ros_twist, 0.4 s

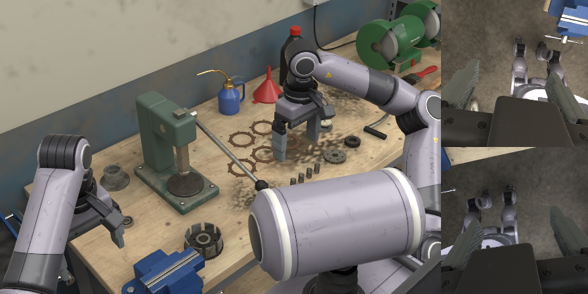R 376 -251 352, 0 0 -100, 0 -100 0, 94. L 376 251 375, 0 0 -100, 0 -100 0, 94. Camera -240 466 1049, 62 -51 -60, -65 -76 -3

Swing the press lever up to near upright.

right_twist: {linear: {x: 0.023, y: -0.002, z: -0.047}, angular: {x: 0.00, y: -0.22, z: 0.00}}
right_gripper: {position: 0.094}
left_twist: {linear: {x: 0.000, y: 0.000, z: 0.000}, angular: {x: 0.00, y: 0.00, z: 0.00}}
left_gripper: {position: 0.094}
